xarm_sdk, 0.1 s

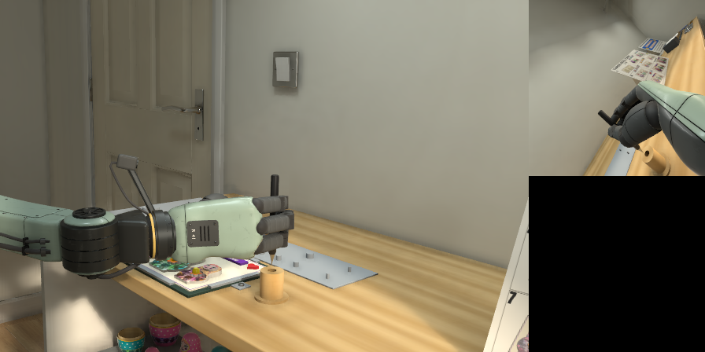R 316 -695 944, 100 -7 -4, -7 -99 10, 5, tips 20 43 148, 26 69 149, 6 67 150, -15 63 145. Camera -414 -1090 1140, 86 48 -18, 49 -87 3
arm.set_servo_cartesian([316.2, -694.7, 944.3, 112.3, -83.7, 63.6])
arm.set_gripper_position(39)
arm.move_thumb(19.8, 43.3, 147.9)
arm.move_index(25.7, 68.5, 149.2)
arm.move_middle(5.6, 66.7, 149.7)
arm.move_ring(-15.3, 63.2, 144.8)

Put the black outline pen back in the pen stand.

arm.set_servo_cartesian([316.2, -694.9, 942.9, 117.2, -83.3, 58.8])
arm.set_gripper_position(0)
arm.move_thumb(21.4, 71.1, 136.9)
arm.move_index(26.6, 51.0, 142.2)
arm.move_middle(6.2, 58.6, 145.5)
arm.move_ring(-15.7, 61.4, 144.0)
